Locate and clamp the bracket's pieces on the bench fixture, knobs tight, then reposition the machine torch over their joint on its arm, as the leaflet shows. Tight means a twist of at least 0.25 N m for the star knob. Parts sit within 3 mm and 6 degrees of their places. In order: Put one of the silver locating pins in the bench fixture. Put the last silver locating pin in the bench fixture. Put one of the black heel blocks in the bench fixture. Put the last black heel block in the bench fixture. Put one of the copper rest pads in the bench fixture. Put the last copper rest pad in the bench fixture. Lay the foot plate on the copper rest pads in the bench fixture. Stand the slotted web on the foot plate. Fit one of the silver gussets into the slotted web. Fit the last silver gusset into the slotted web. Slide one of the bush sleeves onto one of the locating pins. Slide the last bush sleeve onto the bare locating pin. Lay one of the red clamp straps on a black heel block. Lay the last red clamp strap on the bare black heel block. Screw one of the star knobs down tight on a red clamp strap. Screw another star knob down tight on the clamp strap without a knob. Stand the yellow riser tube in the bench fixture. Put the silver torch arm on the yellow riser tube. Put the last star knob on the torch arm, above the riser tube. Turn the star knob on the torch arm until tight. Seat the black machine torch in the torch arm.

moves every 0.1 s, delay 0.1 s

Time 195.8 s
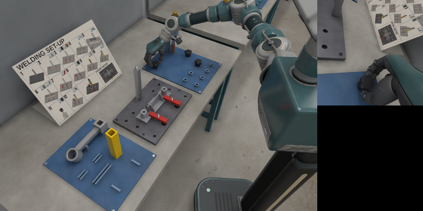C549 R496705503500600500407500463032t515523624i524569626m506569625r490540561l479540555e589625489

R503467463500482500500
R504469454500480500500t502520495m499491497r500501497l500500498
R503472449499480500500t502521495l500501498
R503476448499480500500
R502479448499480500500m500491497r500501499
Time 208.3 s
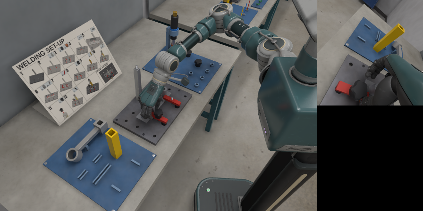C549 R495697410499600501437500422043t504513624i524568625m506572625r490540566l479539560e567632485

R533500501t518517501i500502500
R526500518t515519499
R507500530t503505500
R488499529t498498500
R474501527t496495501
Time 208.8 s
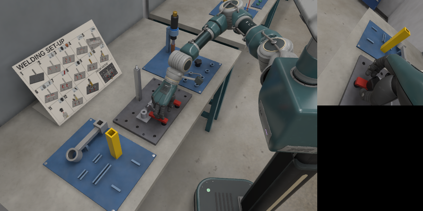C549 R507697412500600499438499421036t520525624i524572625m508580626r490540566l479539560e578629488

R470503517t497496500m497483498
R472504496i496489499m498483497e473504493
R483502473i497487499m499495499
R498498466i499495499m500501500
R513498472i501500500m500504501
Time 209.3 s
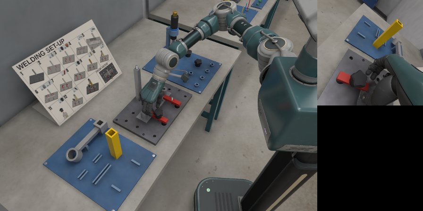C549 R494698414500600499438499422035t515520624i523572625m506569624r490540566l479539560e569631486

R523499478t505506500i501502500
R529499486t513511501
R533498502t517518501
R524499520t511517499
R504500529t501503499
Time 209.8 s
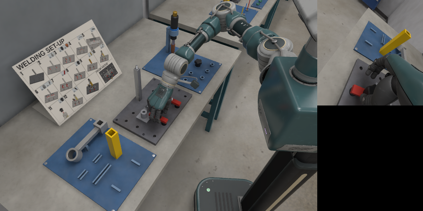C549 R505697407499600500438500422038t516520625i524573625m506573625r490540566l479539560e572630486

R484501528t497498500
R471502527t495495501m498492499
R470503518i499498500m497484497
R474503495i496489499m499486497
R485501473i497488499m500497499
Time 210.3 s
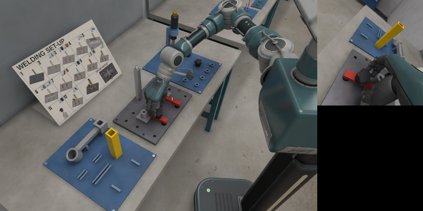C549 R498697418500600499438499421042t515521625i526582626m506574625r490540566l479539560e575629487

R501498467i499496500m500502501
R515497473i500500501
R523498478t505505500i501502501
R528498486t513510500i501502500
R532498501t516517500
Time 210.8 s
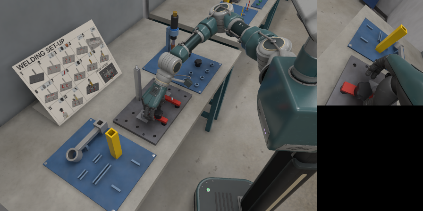C549 R499698409500600500437500422050t503508624i523572626m506572625r490540566l479539560e568632485

R525500518t509515498
R505501528t501502500
R484501528t497497500
R471501528t496496501m499494499
R473501519m497485497e490499498
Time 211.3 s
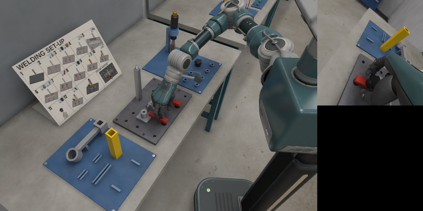C549 R506697414499600499439499421042t518523624i524573625m509586627r490540566l479539560e577629488

R488502499i496491499m497483497e488501497
R502502481501496500500i495485499m499491498e485502496
R507501481501481500500i497487499m500500501
R505500490501468500500i499490499m501503501
R503500496501459500500i499493499m501503501
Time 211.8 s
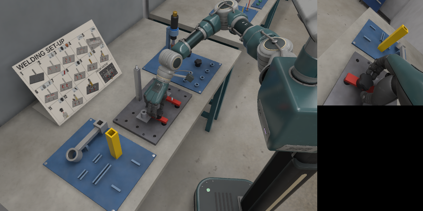C549 R500698413500600500447500415036t515521625i523574625m505570625r490540566l479539560e571630486

R502499498500452500500
R501499498499453499500i500495499
R500499498499471499500
R500499499500489500500i501497500
Ri501499500
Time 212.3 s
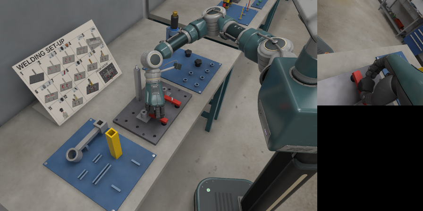C549 R500698412500600499515499401037t516520625i523569625m506573626r490540566l479539560e559634481

hold
Rm500495500
Ri500499500m500494500
R501500499500505500500i500501500m500494500
R501500499501520500500t500510498i499496499m500496498r500500499
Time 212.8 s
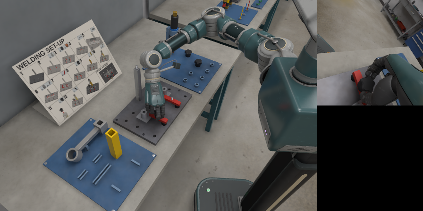C549 R500698412500600500516500401035t515520625i524570625m506571626r490540566l479539560e558634481

R501500500501534500500t501523494i499490498m499491496r500500497l500500498
R502499500500540500500t503532490i498485496m499486494
R501499500500541500500t507534488i498484495m499484493r500500497l501500497e525489510
R499499499500540501500t511532489m499482493r500500497
R499499499500537501500t514532489r500500497l501501497
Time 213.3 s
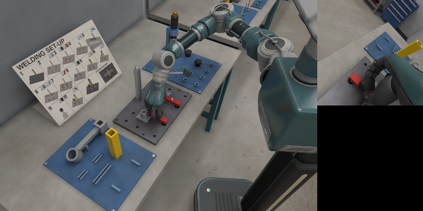C549 R501698412501600500463501407030t508524623i524568625m506571625r490540563l479539557e568631485

R499498500500528501500t515532489i497486496r500500497
R499498500500519500500t517532489r500500497l500500498
R501500499500494500500t518532489l500500498
R502500498t519532488i496485495r500501497l500500498
hold
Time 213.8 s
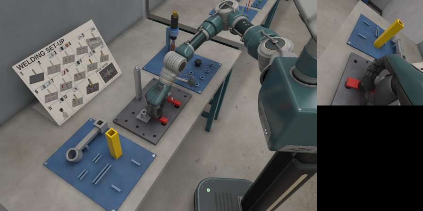C549 R500698412500600500434500425029t508525623i525568625m506569625r490540559l479539554e572630486

hold
Rt516533488i497483495m500485494r499501499l500501499
Rt510521495i498490498m500490497r500501499
Rt502504500i500498500m500498500r500499500l500500501
Rt500499500i500501500m500501500r500499501l500499501
Rt501499500i500502500m500501500
Rt501499500i500502500m500502500
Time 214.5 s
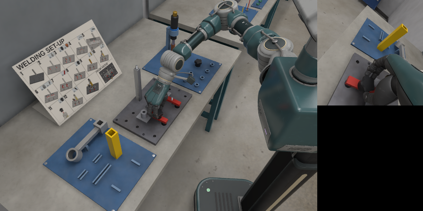C549 R500698412500600500438500421033t509522624i525569625m505570626r490540557l478540553e572630486

Rt502498500i500503500m500502500
Rt503493500i500507500m500508500r500500502l501500502
Rt505489500i499509500m501512499r500500504
Rt504493500m501508499r500499504l500501504
Rt503497500i499503500m501502500r500498503l500500503
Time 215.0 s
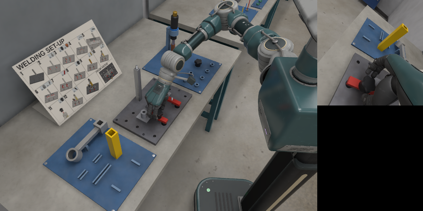C549 R501698412501600500438500422047t512515624i525577625m505578626r490540560l479540554e572630486

Rt501501500r500500502l500500503
Rt501501500r500500502
R501496499l500500502
R500488499r500500502
R502480501
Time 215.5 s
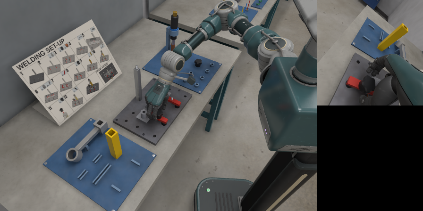C549 R501698412501600500438500422052t515513624i524580625m506580625r490539564l478540558e572630486

R506478506500499500500l501499501
R512480515500497500500r500501501
R519485529500496500500
R525491541500495500500
R527496547500494500500
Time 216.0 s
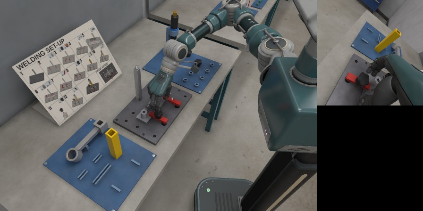C549 R505688419500600500441500420052t515513624i524580625m506580625r490540566l479539560e581625489

R526499548500494500500
R527501549501494500500
R527501549501494500500
R527499549500494499500
R526499549500494499500e527494495
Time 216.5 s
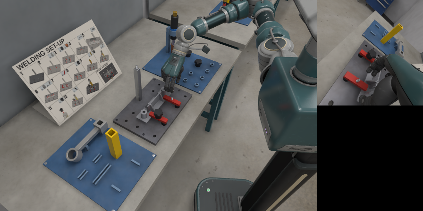C549 R519688445500600500449500414052t515513624i524580625m506580625r490540566l479539560e604618489

R527502549501494500500e524498495
R527505549501493500500
R527507548500493500500
R526509548500494500500
R526508548501496500500
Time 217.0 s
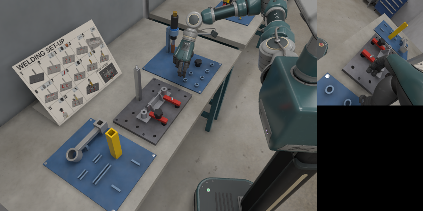C549 R533689471500600500459500409052t515513624i524580625m506580625r490540566l479539560e616615486

R526508548501498499500
R527510548
R527512547
R527514545
R524515539
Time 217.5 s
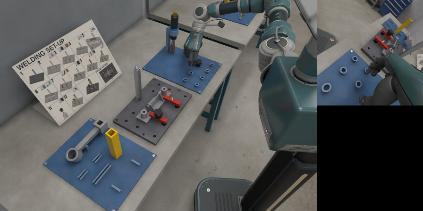C549 R547695496500600500463500407052t515513624i524580625m506580625r490540566l479539560e618615485

R517516527
R510514515
hold
R501502500
hold
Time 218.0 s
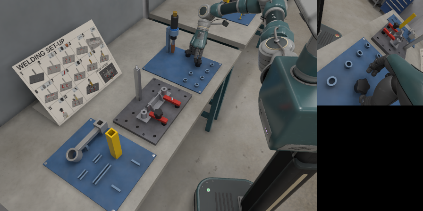C549 R555702509500600500463500407052t515513624i524580625m506580625r490540566l479539560e615616487

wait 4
R499499498
hold
hold
hold
R501505499500499500500
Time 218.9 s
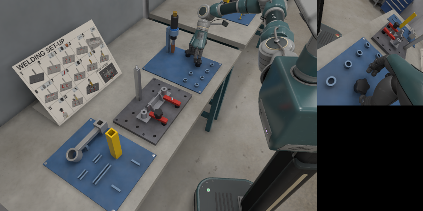C549 R554702509500600500463500407052t515513624i524580625m506580625r490540566l479539560e615616487

R501512500500498501500
R500514500
R500512500
R501507499
hold
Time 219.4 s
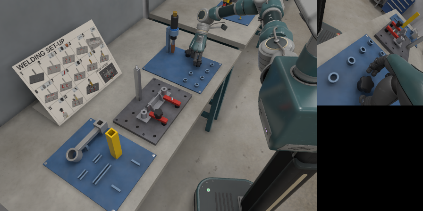C549 R554707510500600500464500407052t515513624i524580625m506580625r490540566l479539560e612617487

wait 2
Rt500503500i500497500m500497500
Rt500505500i500495500m500495500
Ri500495500m500495500
Rt500504500i500495500m500495500
Rt500504500i500495500m500495500
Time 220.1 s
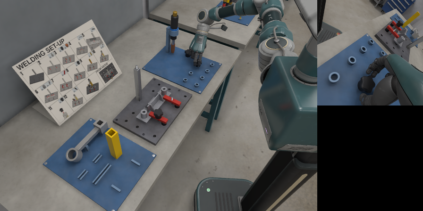C549 R554708509500600500464500407044t515517624i524576625m506576625r490540566l479539560e611617487

Ri500495500m500495500
Rt500504500i500495500m500495500
Rt500504500i500495500m500495500
Rt500499500i500498500m500499500
Rt500507499i499497499m500497498r500500499l500500499
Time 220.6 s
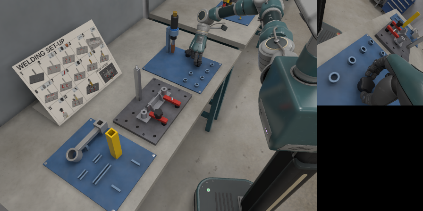C549 R554708509500600500464500407034t515520624i524569626m506569626r490540566l479539560e612617487

Rt501515497i499494498m500494497r500500497l500500497
Rt502522495i499492498m500491497l501500497
Rt502520495i499491498r500500497
R500498498t502520495i499490498m499490497r500500497l501501497
R498491495500499500500
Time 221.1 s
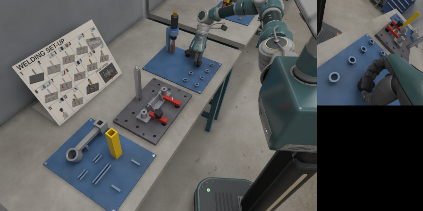C549 R554708510500600500464500407032t515522624i524569625m507569625r490540563l479539557e612617487

R495484490500496500500r500500497l500500498
R489479476500492500500r500500497l500500498
R482478463500489500500
R477479454500488500500
R476480452500487499500t501519495r499501498l500501498e496503501
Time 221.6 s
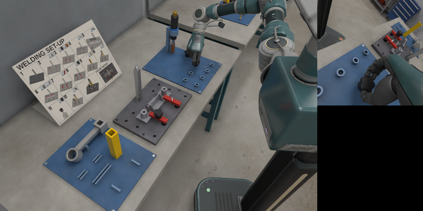C549 R549699498499600500476500403031t515522624i524568625m506569625r491540558l479540553e614616487

R476483451500486499500e489507503
R475484451500486500500
R474486451499486500500r500502499l500501499
R474486451499486500500
R473489451499486500500
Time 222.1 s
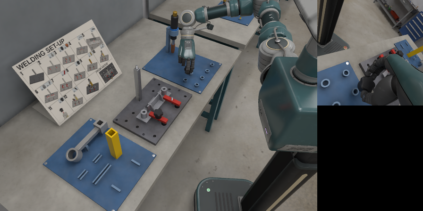C549 R535691473500600500501500400031t515522624i524568625m506569625r490542556l478541551e609618488

R473491450500486500500
R474493448500486500500
R476494447500486501500
R477498450499487501500
R478502457499488500500
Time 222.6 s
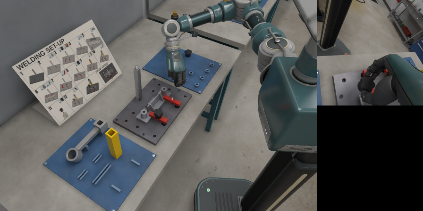C549 R521687447500600500526500404031t515522624i524568625m506569625r490542556l478541551e590622489

R485507471500492500500
R492511484500495500500
R499510494
R501507498
R501503499
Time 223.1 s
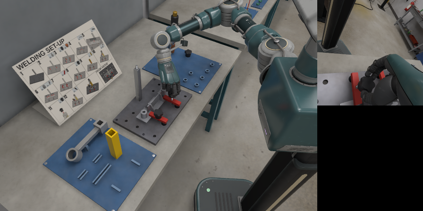C549 R515691437501600500537500407031t515522624i524568625m506569625r490542556l478541551e575626488

R501502499
hold
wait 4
R502499499
hold
hold
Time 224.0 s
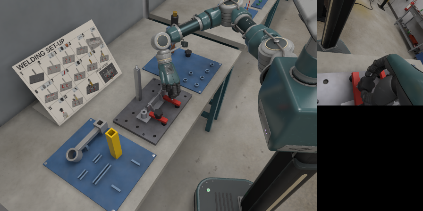C549 R515692437500600500537500407031t515522624i524568625m506569625r490542556l478541551e576627488

hold
R502500499
R503502499
R503503499
R502505499t500519495i498489497r500501500
R501505499e498497500
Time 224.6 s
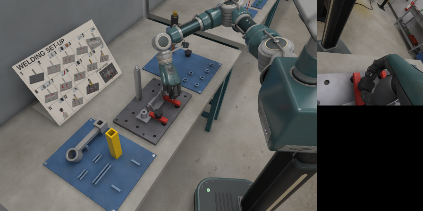C549 R516693437500600500537500407031t515522624i524568625m506569625r490542556l478541551e576627488

R501505499
R501504499
R502506499
R501505498
R501504498
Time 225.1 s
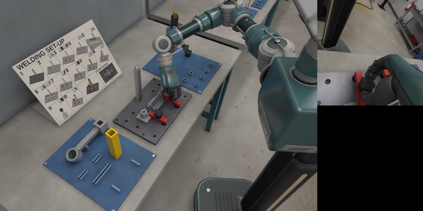C549 R516696437500600500537500407031t514522624i523568625m506569625r490543556l478541551e576626488

R502502498
R502502498
Ri499491498m501492498
R501499499
hold
hold
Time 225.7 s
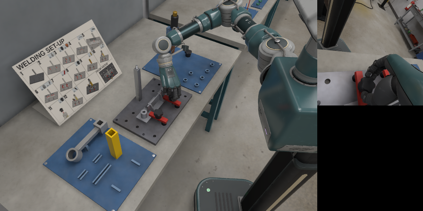C549 R516697437500600500536500407031t514521624i524567625m506568625r490543556l478541551e575626488

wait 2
Rt503520495
R502500498500504500500
R502500498501523500500
R502500499501544500500
R502500499501556501500
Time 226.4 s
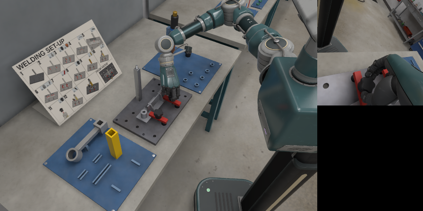C549 R516697437501600501516500401031t514521624i524567625m507568625r490543556l478541551e578626488

R502500499500555501500
R502500499499536501500
Rt506520496m499490497
hold
hold
